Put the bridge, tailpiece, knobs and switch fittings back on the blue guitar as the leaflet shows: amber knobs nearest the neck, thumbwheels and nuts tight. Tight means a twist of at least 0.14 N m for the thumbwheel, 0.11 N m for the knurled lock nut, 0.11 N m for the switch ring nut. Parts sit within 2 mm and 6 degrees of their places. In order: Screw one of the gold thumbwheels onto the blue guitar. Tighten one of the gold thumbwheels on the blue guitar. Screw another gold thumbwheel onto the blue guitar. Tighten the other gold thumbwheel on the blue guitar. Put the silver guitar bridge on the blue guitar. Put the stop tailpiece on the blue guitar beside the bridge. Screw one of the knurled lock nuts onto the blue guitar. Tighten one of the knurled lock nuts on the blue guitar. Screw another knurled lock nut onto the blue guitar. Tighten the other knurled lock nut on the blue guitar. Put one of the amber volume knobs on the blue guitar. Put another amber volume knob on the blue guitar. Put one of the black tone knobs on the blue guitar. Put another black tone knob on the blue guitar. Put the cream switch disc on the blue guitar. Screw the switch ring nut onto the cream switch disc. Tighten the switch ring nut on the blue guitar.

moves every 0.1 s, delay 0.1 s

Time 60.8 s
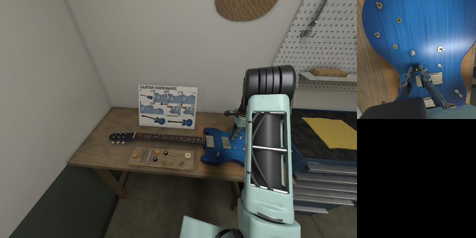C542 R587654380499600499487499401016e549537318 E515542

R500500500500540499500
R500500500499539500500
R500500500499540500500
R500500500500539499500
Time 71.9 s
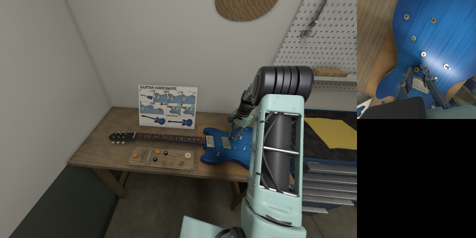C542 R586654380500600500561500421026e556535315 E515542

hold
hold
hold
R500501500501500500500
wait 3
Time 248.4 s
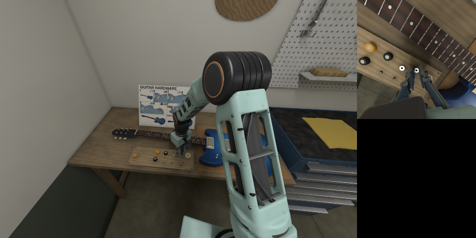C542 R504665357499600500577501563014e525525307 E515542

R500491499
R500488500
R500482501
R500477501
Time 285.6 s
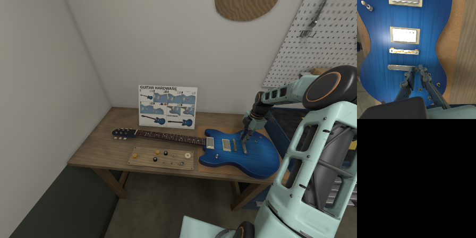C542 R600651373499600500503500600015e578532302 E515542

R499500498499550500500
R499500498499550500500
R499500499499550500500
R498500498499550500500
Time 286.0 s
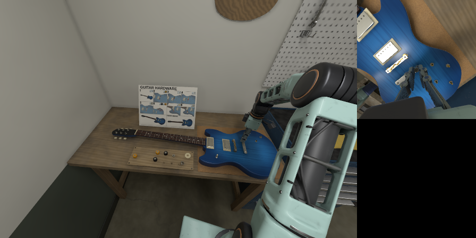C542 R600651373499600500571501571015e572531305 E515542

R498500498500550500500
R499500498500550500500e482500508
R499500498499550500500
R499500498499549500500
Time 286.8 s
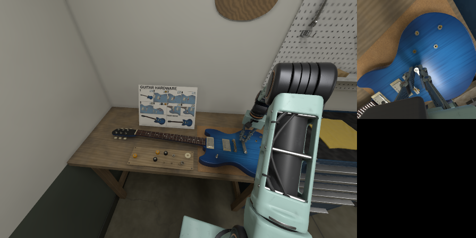C542 R599650373500600501575501434015e559532311 E515542

R499500499500550500500
R499500499499549500500
R499500500499550500500
R499500500500550500500
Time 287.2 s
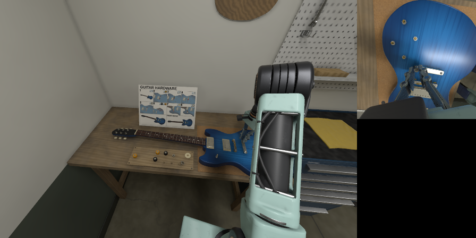C542 R599650373501600501509501400015e553534314 E515542

R499500500500550500500
R499500500500549500500
R500500499500550500500
R500500499500550500500
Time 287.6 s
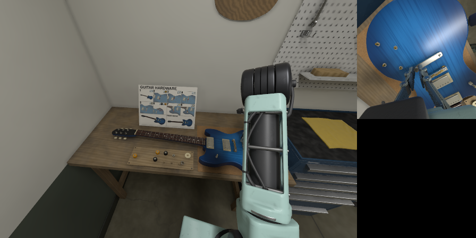C542 R599651373501600501438501421015e548536317 E515542

R500500499499549500500
R500500499499549500500
R500500499499550499500
R500500500500548499500e484511508
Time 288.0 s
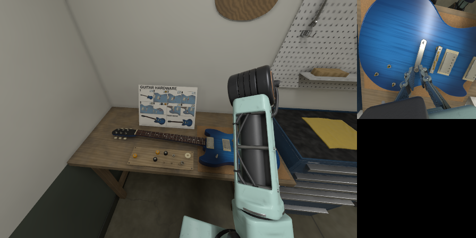C542 R600651373501600500401501484015e542539320 E515542

R500500500500537500500
R500500500500523500500
R500500500500512500500
hold
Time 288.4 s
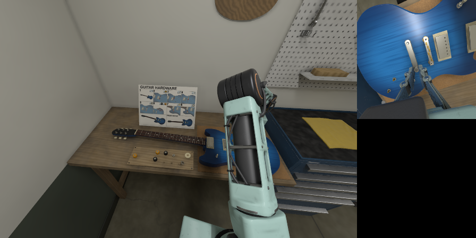C542 R600650373500600499403500524015e539542322 E515542

hold
hold
hold
hold
R500501500
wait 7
R500501500500500500515
R500501500500500500507
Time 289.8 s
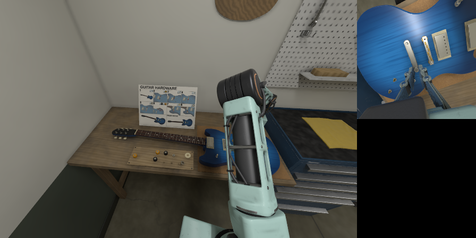C542 R600650374500600500403501524015e539542322 E515542

hold
hold
R500500500500496500500
R499500499500489500500
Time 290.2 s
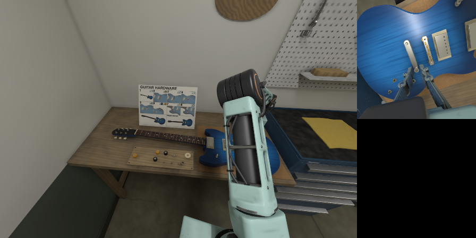C542 R600651373500600499402501522022e539542322 E515542

R499499499500477500500
R500499499500462499500
R500500499500451500500
R500500500500447500500
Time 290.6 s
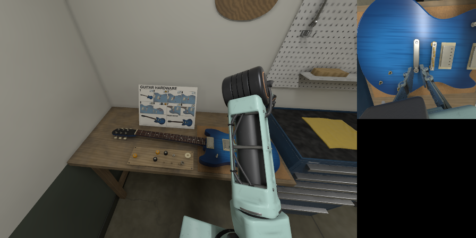C542 R600651373501600500404501471022e543539320 E515542

R500500500500446500500
R499500500500446500500
R500500500499446500500
R501500500500447500500
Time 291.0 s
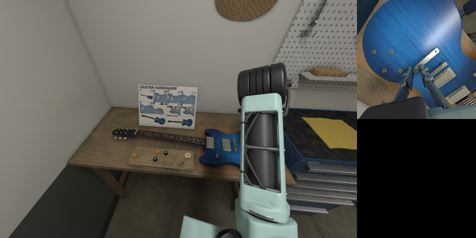C542 R599651373501600500456501410022e549535317 E515542

R500500500500447500500
R500500499500447500500
R500500500500447500500
R500501500500446500500e513497495
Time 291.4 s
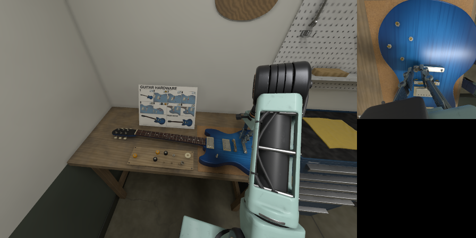C542 R599651373501600501535501406022e556533313 E515542

R500500500500447500500
R500500500499448500500
R500500500499447500500
R500500500500446501500
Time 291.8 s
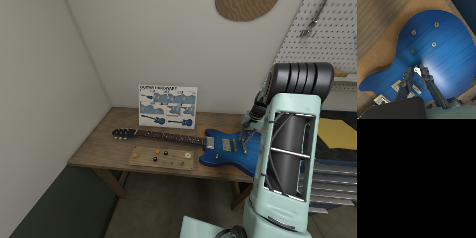C542 R599651373500600501592500460022e561532310 E515542

R500499500500447501500
R501500500500448500500
R500500501500446500500
R500500500500446500500
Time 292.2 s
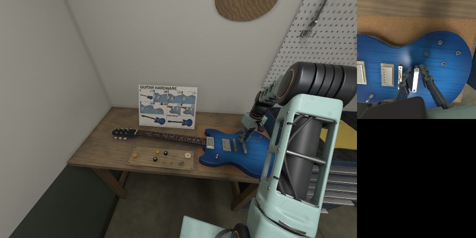C542 R599651373499600500592500539022e568531307 E515542

R500500500500447500500
R500500500500447500500
R500500500500447500500
R500500500500447500500
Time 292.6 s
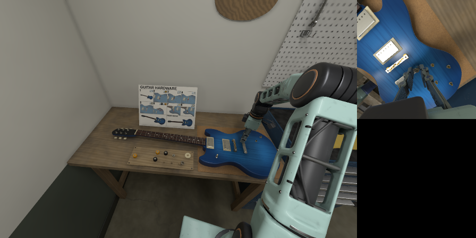C542 R600651373500600500536500593022e575532304 E515542

R500500500500446500500
R500500500500447500500
R500499500500447500500
R500500500499447500500
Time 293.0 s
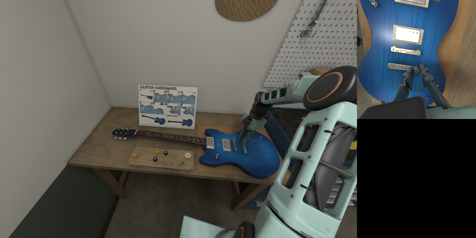C542 R600651373500600499458501591022e581533301 E515542

R500501501499453500500
R500501501500466500500
R500500500500481500500
R500500499
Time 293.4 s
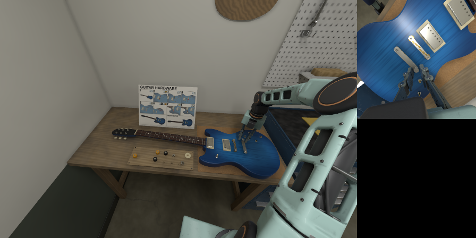C542 R600651373501600499418502557022e585535300 E515542

hold
hold
R500500500500500501489
hold
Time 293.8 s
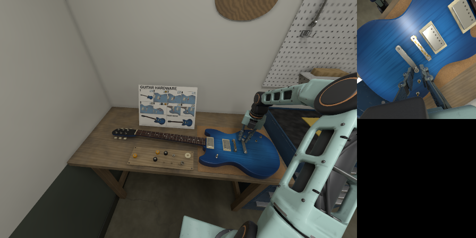C542 R600651373500600499417501556022e586535299 E515542

R500500500
hold
hold
R500500500501500500495
R500500500501500500504
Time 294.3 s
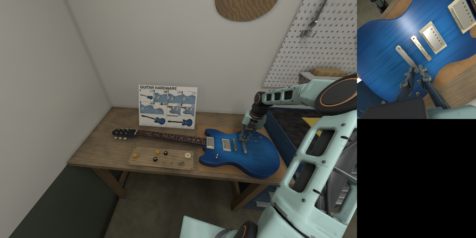C542 R600651373500600499417501556015e586535299 E515542

hold
hold
R499500500500508500500
R499500500500517500500
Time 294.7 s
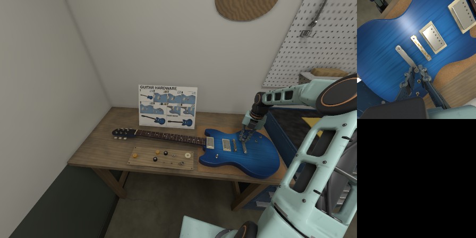C542 R600651373500600499418501557014e585535299 E515542

R499500500500528500500e488496506
R500500500500537500500
R499500500499541500500
R499500500499541500500
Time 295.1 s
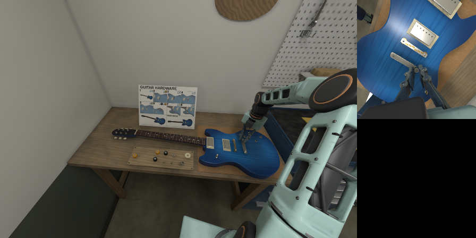C542 R600651373500600499452500587014e581533301 E515542

R499500500500542500500
R499500500500541499500
R499500499500541500500
R499500499500542500500
